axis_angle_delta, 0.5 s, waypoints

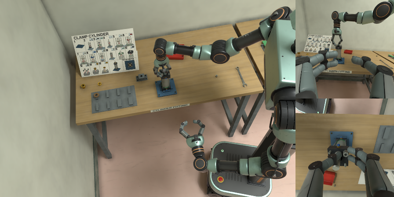R 629 -225 1044, 0 -1 -100, 91 42 0, 14, tips 0 -16 145, 12 15 147, -12 15 146. L 422 94 1080, 37 -92 11, -93 -37 0, 29, tips 0 24 129, 12 -23 131, -12 -23 131. Base. Camera 395 754 2317, 19 -52 -84, -97 -21 -9

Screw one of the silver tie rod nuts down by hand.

right position: 0.0 0.0 0.0; rotation: -0.05 0.04 -1.00 0.3; gripper: 0.1; thumb: 0.0 0.8 0.0; index: 0.0 -0.8 0.0; middle: 0.0 -0.6 0.0
left position: 0.0 0.0 0.0; gripper: 2.9; thumb: 0.0 0.1 0.0; index: 0.0 0.0 0.0; middle: 0.0 0.0 0.0
base: 0.0 0.0 0.0
